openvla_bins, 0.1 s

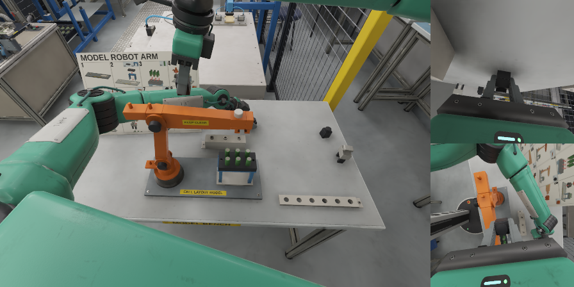R -71 -132 444, -24 60 76, 1 -78 62, 28. L 152 -86 828, 71 36 61, -14 -78 61, 27. Base. Head 17 52. Camera 623, 0 -61 -79

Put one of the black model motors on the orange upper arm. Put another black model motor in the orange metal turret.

113 131 121 128 128 128 0 128 128 128 128 128 128 0 128 128 128 128 128
